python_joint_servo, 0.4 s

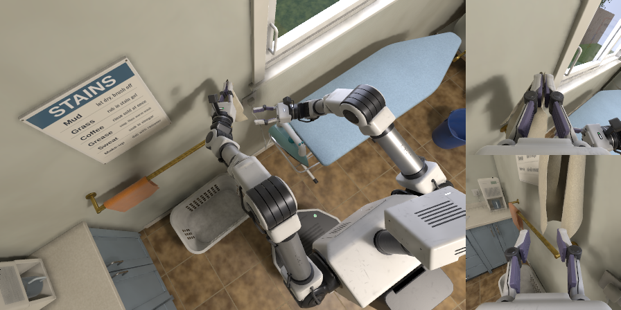R joints 124 -12 101 128 -76 -158, 661 13 1234, 50 86 -7, 86 -50 0, 42. L joints 147 -3 96 124 -48 -126, 733 88 1430, 76 -64 -14, -61 -77 20, 2. Torso joints 831. Camera 257 305 2252, 30 -11 -95, -55 -83 -8
right.servo_j([2.172, -0.213, 1.755, 2.238, -1.333, -2.752])
right.gripper.move(0.042)
left.servo_j([2.562, -0.057, 1.684, 2.161, -0.842, -2.201])
left.gripper.move(0.002)
torso.move(0.831)

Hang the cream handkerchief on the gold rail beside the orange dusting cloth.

right.servo_j([2.166, -0.221, 1.739, 2.241, -1.324, -2.745])
left.servo_j([2.563, -0.075, 1.683, 2.176, -0.845, -2.199])
left.gripper.move(0.004)
